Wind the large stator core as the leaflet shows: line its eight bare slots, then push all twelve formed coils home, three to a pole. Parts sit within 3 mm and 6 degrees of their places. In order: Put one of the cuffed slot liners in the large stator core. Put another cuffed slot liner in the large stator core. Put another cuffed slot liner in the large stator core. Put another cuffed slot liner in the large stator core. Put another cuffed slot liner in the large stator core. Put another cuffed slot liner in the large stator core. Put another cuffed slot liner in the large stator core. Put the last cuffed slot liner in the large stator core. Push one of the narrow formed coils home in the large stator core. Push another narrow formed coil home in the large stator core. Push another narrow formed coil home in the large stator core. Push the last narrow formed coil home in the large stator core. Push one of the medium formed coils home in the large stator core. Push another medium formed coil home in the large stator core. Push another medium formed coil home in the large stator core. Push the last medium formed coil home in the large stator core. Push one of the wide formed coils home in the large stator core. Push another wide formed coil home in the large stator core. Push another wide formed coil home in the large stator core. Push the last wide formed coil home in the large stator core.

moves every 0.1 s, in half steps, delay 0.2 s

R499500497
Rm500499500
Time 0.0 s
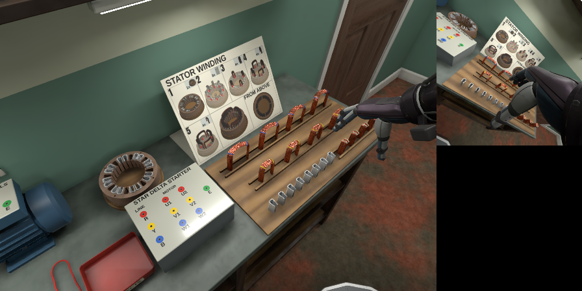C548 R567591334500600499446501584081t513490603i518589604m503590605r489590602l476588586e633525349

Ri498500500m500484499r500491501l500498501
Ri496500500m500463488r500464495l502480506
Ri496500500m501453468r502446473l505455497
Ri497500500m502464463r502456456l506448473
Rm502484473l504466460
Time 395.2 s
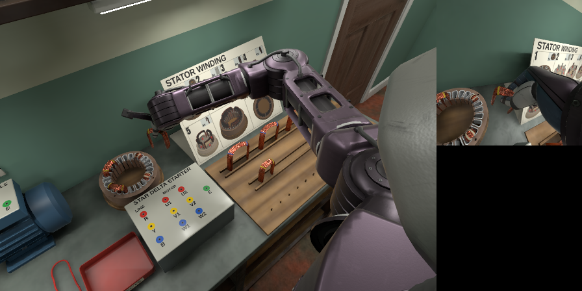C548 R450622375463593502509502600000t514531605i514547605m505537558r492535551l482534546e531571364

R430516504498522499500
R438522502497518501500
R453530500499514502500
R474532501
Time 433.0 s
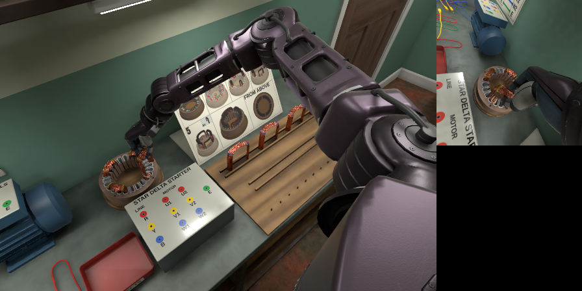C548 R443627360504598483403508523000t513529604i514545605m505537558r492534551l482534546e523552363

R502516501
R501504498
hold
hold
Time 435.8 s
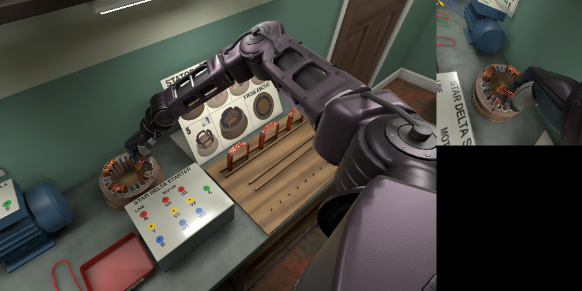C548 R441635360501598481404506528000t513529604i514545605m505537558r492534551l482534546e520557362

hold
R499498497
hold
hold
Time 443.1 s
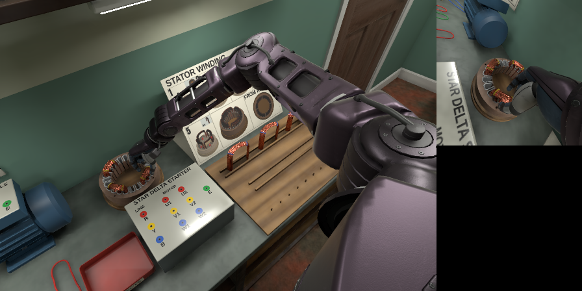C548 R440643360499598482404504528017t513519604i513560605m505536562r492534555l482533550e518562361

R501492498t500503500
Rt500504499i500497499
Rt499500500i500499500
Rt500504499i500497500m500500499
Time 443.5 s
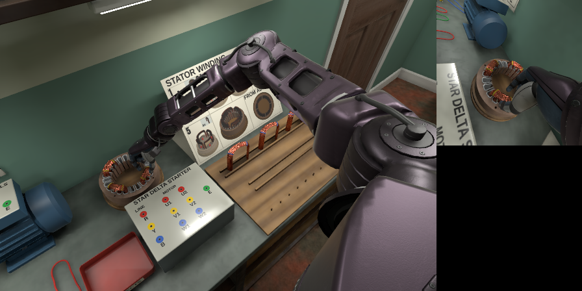C548 R441641360499598482404504528013t513522604i513557605m505536562r492534555l482533550e519561361

Rt500502501i500499501m500501500
Rt500503501i500497501m500500501
Rt500503500i500497500m500500501
Rt500505500i500495500
Rt500505500i500494500
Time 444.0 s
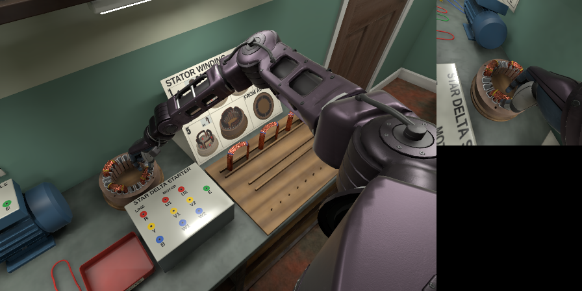C548 R441641360499598482404504528008t513525605i513555606m505537563r492534555l482533550e519561361

hold
Rt500502499i501497499
Rt500509497i501491497m500500498r500500499l500500499
Rt500503499i501496499m500500499r500501500l501500500
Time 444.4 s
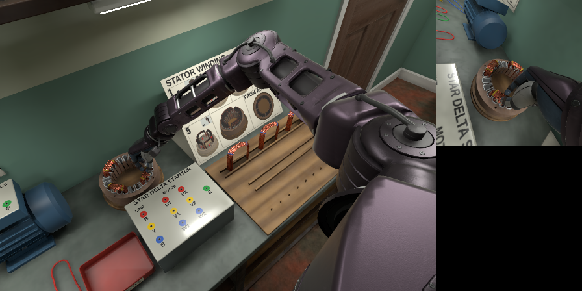C548 R441641360499598482404504528000t513530605i513549606m505537563r492534555l482533550e519561361

Rt500507498i501493498m500500498r500500499l500500499
Rt501510496i502490496m500500497r500500497l500500498
Rt501511495i502489495l500500498
Rt501509496i501491496m500500497l501500498
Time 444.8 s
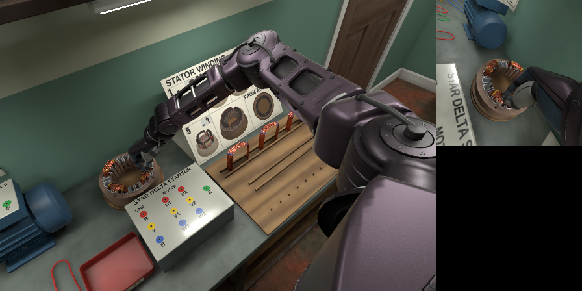C548 R441641360499598482404504528000t513534603i514544604m505537561r492534554l482533549e519561361

R500502496t501508497m500500497r500500498l501501498
R500506496t502509497i502491496r500500498
R502508497t502510497i502490496m500500497r500500498l500500498
R502510497i502491496r500500498l500500498
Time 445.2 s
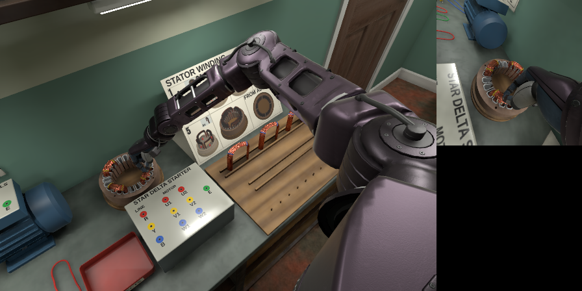C548 R441642360499598482404504528000t512535603i514543604m505537557r492534551l483533546e519561361

R502514497500500500500t501508497i501493497m500500498r500500498
R499500497t501507498i500494498m500500498r500501498
R501500498t501506498i500495498m500501498l500501499
hold
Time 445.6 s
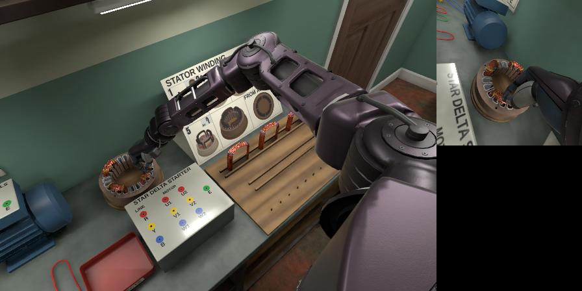C548 R441642360498598482404503528000t512535603i515543604m505537554r492534549l482533544e519562361

R502500497r499501499
Rl500501499
hold
R500498496t501505498i501495498r500501499
R500480496t501503499i501497499m500500501r500501500
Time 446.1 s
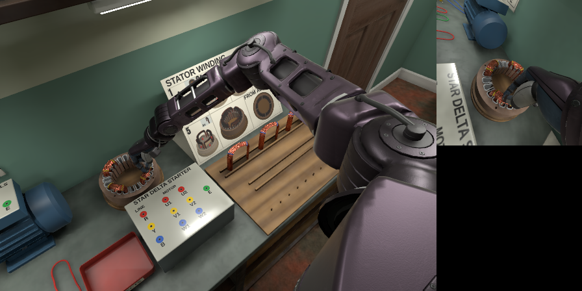C548 R441642360499598482404504528000t512535603i514543604m505538553r491535547l482535543e519562361

R504460498502498501500r500500501l500500501
R520446502503490502500t501501500i500499500m500499502l501499502
R541446509506482501500t500496500i499504500m500499504r500499505
R561452511506476501500t500485501i498515501m500500505r500499504l501498505
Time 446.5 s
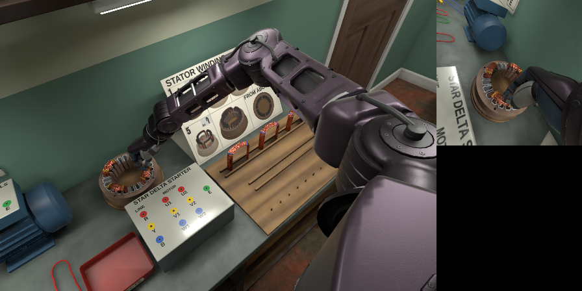C548 R441638360499598482404503527000t513535603i515544604m505538554r491536547l482535543e521560362

R570462512509470501500t500493501i499507501m500500504r500499506l500499505
R565474511509466501500t500487501i499514501l500499504
R553484509505464499500t500492500m500500502r500499503
R542492504504464498500l500500501
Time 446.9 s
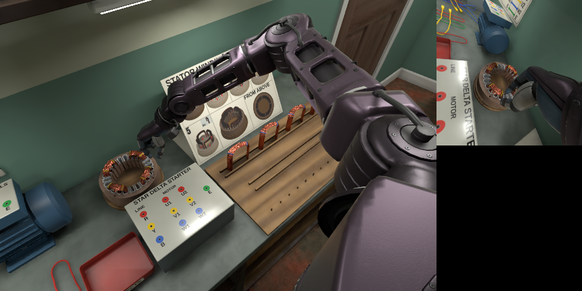C548 R450629363500599487401501514005t513527604i513552605m506537558r492534552l483533547e534555365

R537498501502464497500m500500502r500500501
R536500503502464497500m500500502
R535500505502464497500
R535500505504464498500
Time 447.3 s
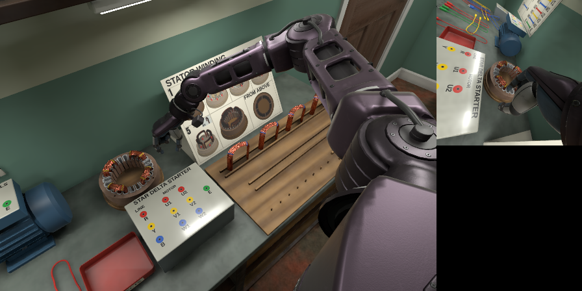C548 R461626365503600492401502485019t513518604i513562606m506537560r492533555l482533550e543556365

R534498506504464498500
R534498506502464497500
R535498507502464497500
R536500506502466497500
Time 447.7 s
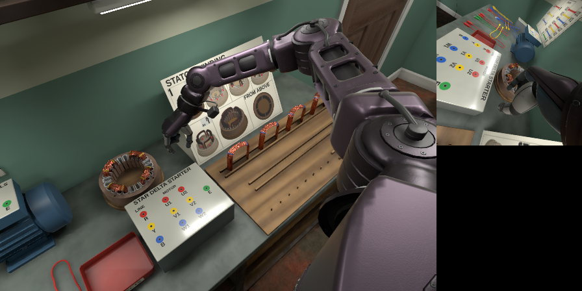C548 R468626367507600495408504460020t512517604i513562606m506537562r492534556l482533550e546558365

R536500506504466498500
R535500505504464498500
R533500503503464499500
R530502504503466499500
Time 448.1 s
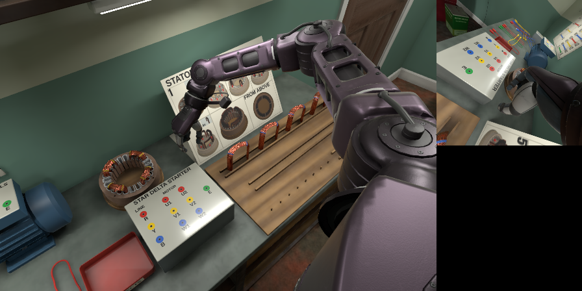C548 R476626368509600499422507438020t512517604i513562606m506537562r492534556l482533550e547558365

R531504507504466498500
R531504507504464498500
R529502506504464500500
R528502508504466500500
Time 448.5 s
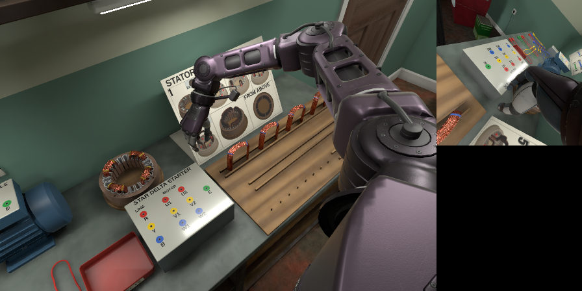C548 R482627370510600503438508422020t513517604i513562606m506537562r492534556l482533550e548559365

R532504510503466499500
R533504508503466499500
R531504507505466499500
R529504506505464499500
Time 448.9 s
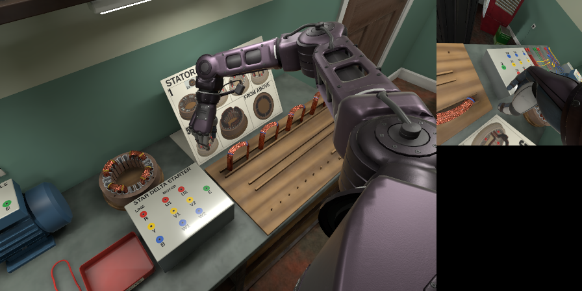C548 R488627372508599508460511409020t512517604i513562606m506537562r492534556l482533550e548559365

R528504508503464499500
R528504508503466499500
R525504508504466500500
R522504506503464502500
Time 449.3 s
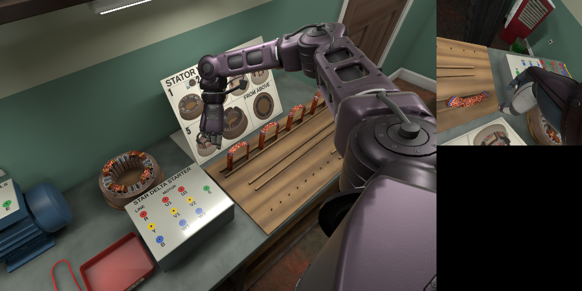C548 R495629374505599513488513402020t512517604i513562606m506537562r492534556l482533550e549560365

R519504504503464502500
R520504502502464501500
R519504504502466501500
R517504506502466504500
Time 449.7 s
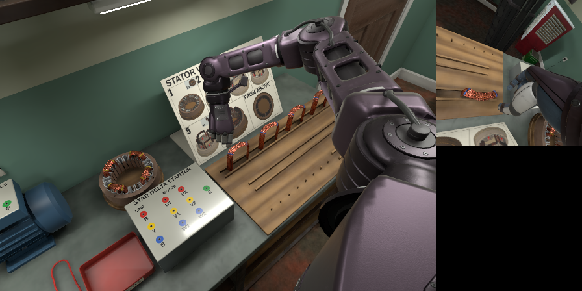C548 R499630376500599516513516402020t512517604i513562606m506537562r492534556l482533550e548557365

R519504504502464504500
R519504504502464501500
R517506506502466501500
R516510505503470502500
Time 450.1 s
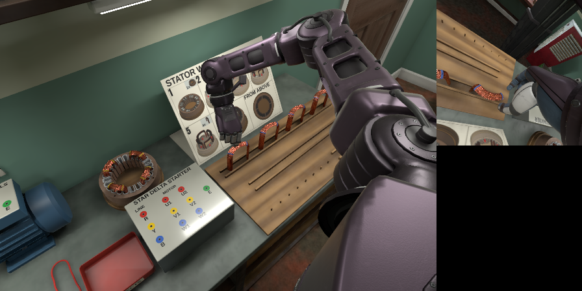C548 R503631377493598516538518409020t512517604i513562606m506537562r492534556l482533550e548554365

R515512502503472502500
R509520501502482501500
R503530499
R500522500
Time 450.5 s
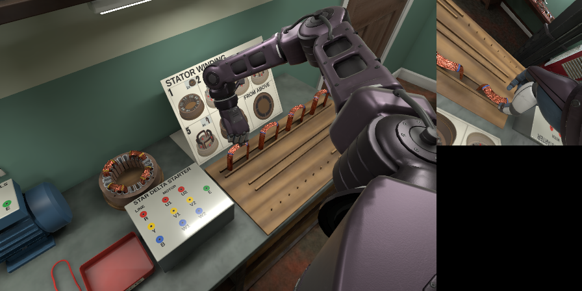C548 R506633378488598516557520420020t512517604i513562606m506537562r492534556l482533550e548553365

R501508498
hold
hold
R499498497
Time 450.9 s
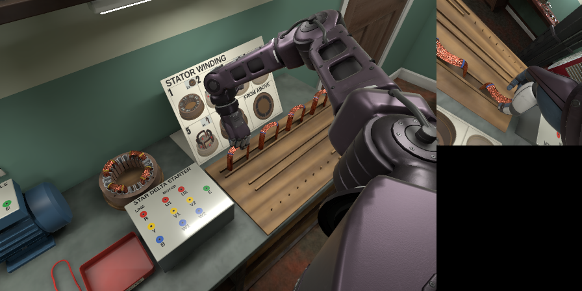C548 R507637378488598515560520422020t513517604i513562606m506537562r492534556l482533550e547555365

hold
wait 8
R497506501500502500500
R496514502
R497522505501502498500
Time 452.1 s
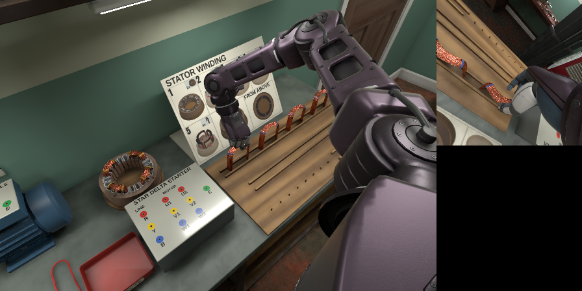C548 R507637378488598516559520422020t512517604i513562606m506537562r492534556l482533550e547555365

R498524503
R499526502
R501524498
R501518498
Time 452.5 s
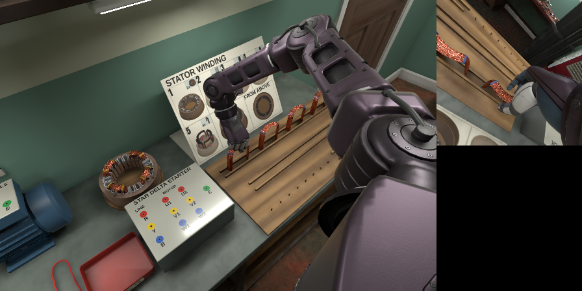C548 R506642379489598516558520421020t513517604i513562606m506537562r492534556l482533550e544557365

R501512498
hold
hold
Rt500505500i500494500
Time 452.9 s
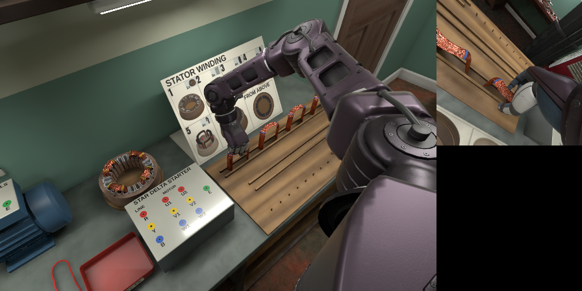C548 R506646379489598516559520421020t512517604i513562606m506537562r492534556l482533550e542559365

hold
Rt500505500i500493500
Rt500504500i500493500
R499500497t500504500i500493500
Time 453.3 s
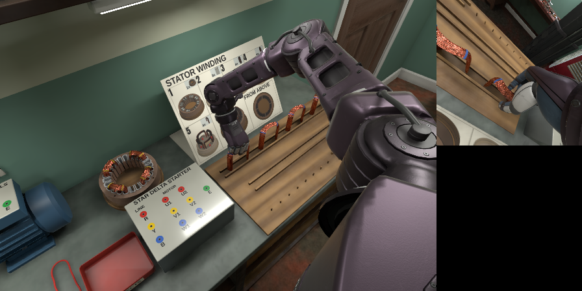C548 R506646379489598516559520421013t513521604i513557606m506537562r492534556l482533550e542559365

Rt500504500i501493500
Rt500504500i501493500
Rt500504500i501493499
Rt500504500i501493499
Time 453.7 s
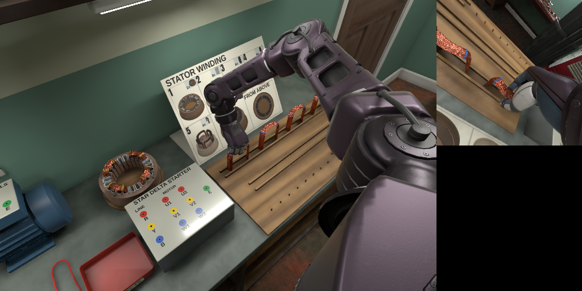C548 R506646379489598516558520421005t513526604i513549606m506537562r492534556l482533550e541559365

Rt500501500i500497499
Rt500505498i501494498m500499499r500500499l500500499
Rm500500498r500500498l500500498
Rt501507498i501496498m500500497r500500497
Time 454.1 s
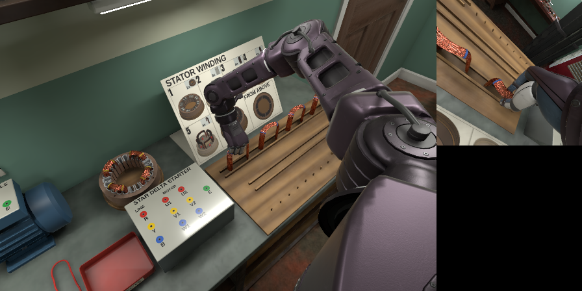C548 R506646379489598516559520421003t512525605i514546606m506537562r492534556l482533550e541559365

Ri500498499m500500497l500500498
hold
Rr500501498
hold
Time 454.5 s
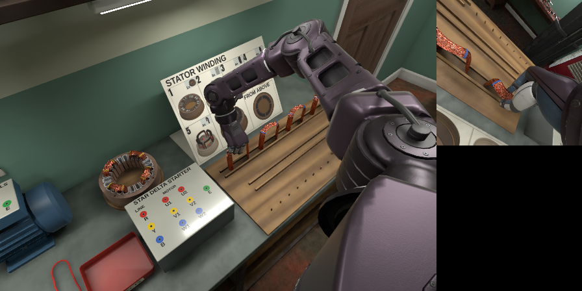C548 R506646379489598516559520421003t513524605i514543605m506537559r492534553l482533547e541559365

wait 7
R501494498
R499488497
R499484497
R499482497
R499478497
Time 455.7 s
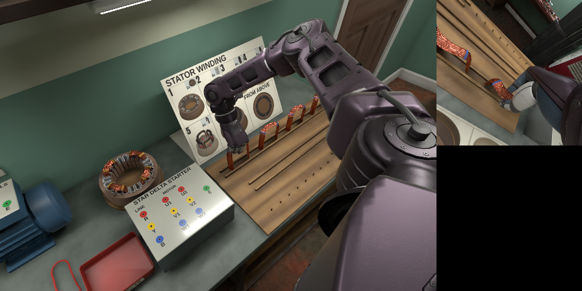C548 R506645379488598516559520421003t513524605i514543605m506537558r492535551l482533547e542558365

R499476497
R501478498
R501480498
R501486498
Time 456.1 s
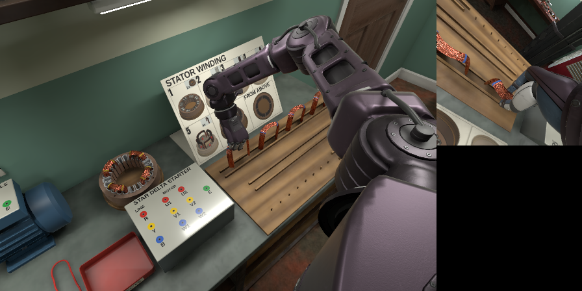C548 R506641379488598516558520421003t513524605i514543605m506537558r492535551l482533547e544557365

R499490497
hold
R499496497
hold
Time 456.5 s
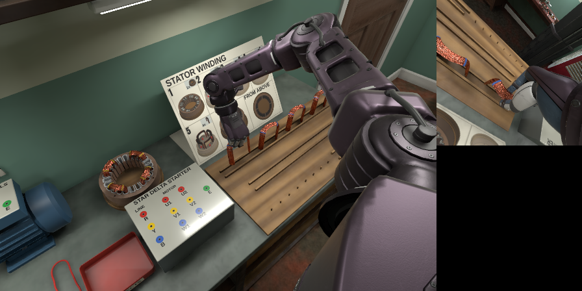C548 R506639379489598516559520421003t513524605i514543605m506537558r492535551l482533547e545556365

hold
hold
hold
hold
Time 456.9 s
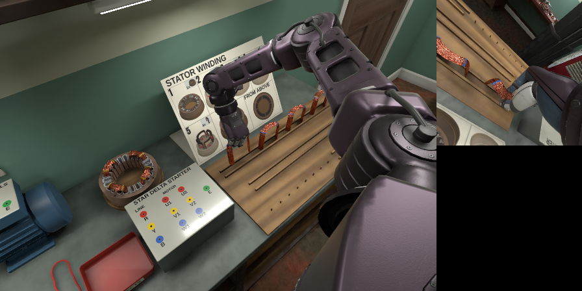C548 R506638379489598516559520421003t513524605i514543605m506537558r492535551l482533547e545556365

hold
hold
hold
R499496497500506500500
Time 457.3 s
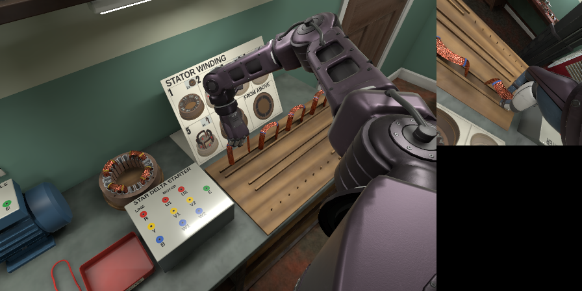C548 R506638379489598516559520421003t513524605i514543605m506537558r492535551l482533547e545556365

R498492496502514501500
R499490495503522499500
R499488495503526499500
R499488495503528499500
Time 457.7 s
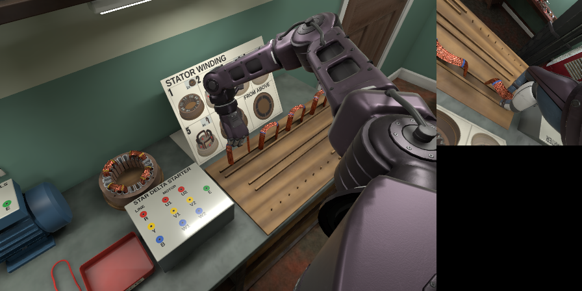C548 R506638379489598517555520419003t513524605i514543605m506537558r492535551l482533547e546556365

R498488492503530499500
R498486492503528499500
R497486493503528499500
R496488495503530499500
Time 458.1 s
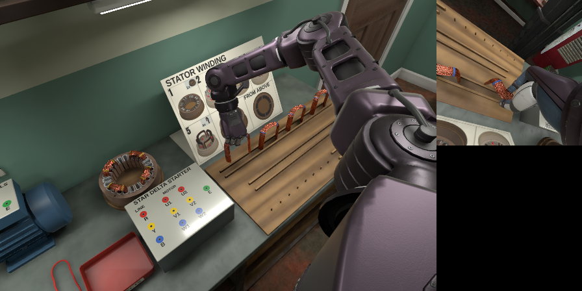C548 R506636379494598521537522410003t513525605i514543605m506537558r492535551l482533547e548555365

R494488494503530499500
R494488494503528499500
R496488495502528501500
R495488497502530501500
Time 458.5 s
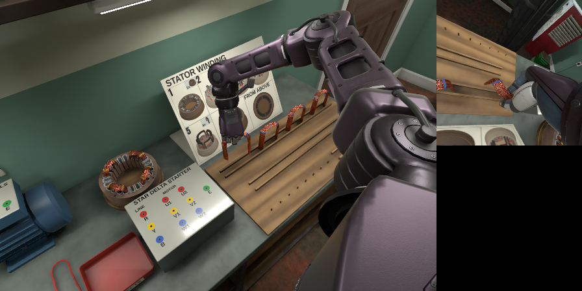C548 R505633378499597524517523404002t513525605i514543605m506537558r492535551l482533547e551555365

R493486496502530501500
R494486494501528498500
R494488494501528498500
R493488496502530501500
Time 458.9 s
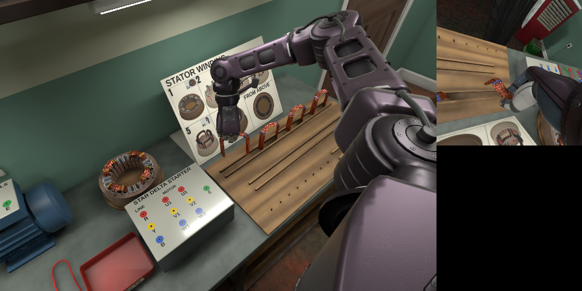C548 R504631378504597525497525403002t513525605i514543606m506537558r492535551l482533547e554555364

R493488496502530501500
R494488494503528499500
R494488494503528499500
R490486494502528501500
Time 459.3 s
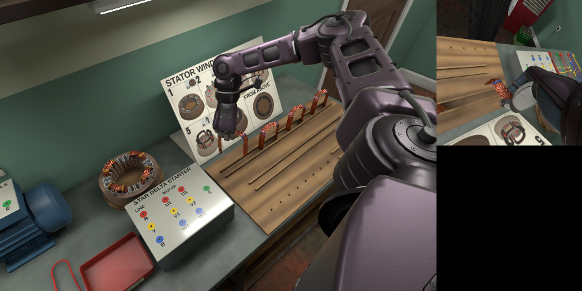C548 R503629378509597524478525406002t513525605i514543606m506537558r492535551l482533547e557554364

R485484491500530500500
R480482490500530500500
R477482491500528500500
R476482493501528498500
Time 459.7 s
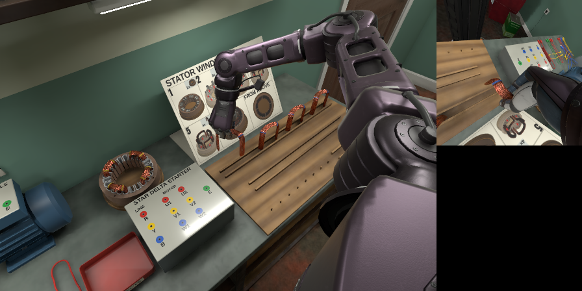C548 R501626377515596523457527414002t513525605i514543606m506537558r492535551l482533547e559554363

R478482494501526498500
R487488494502518501500
hold
hold
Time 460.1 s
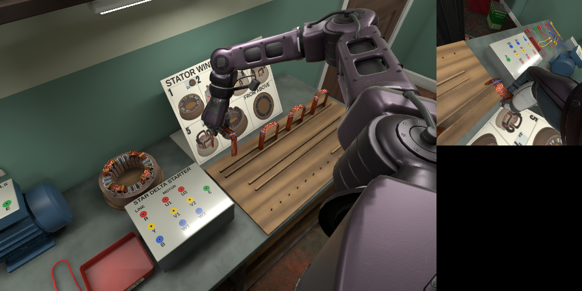C548 R497623376520596519440528425002t513525605i514543606m506537558r492535551l482533547e559553363

hold
hold
hold
R490492494500512500500
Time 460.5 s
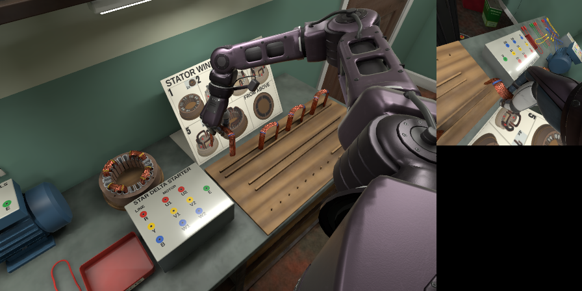C548 R497622376520596519438528427002t513525605i514543606m506537558r492535551l482533547e559553363

R482484491501524498500
R476480490501528498500
R474482489500528500500
R468488488502530501500
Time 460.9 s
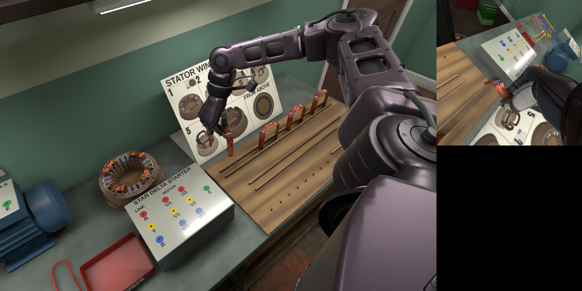C548 R495621375522596518432528432002t513525605i514543606m506537558r492535551l482533547e559553363

R463492485502530501500
R458494484501528498500
R456496483501528498500
R456496483502530501500
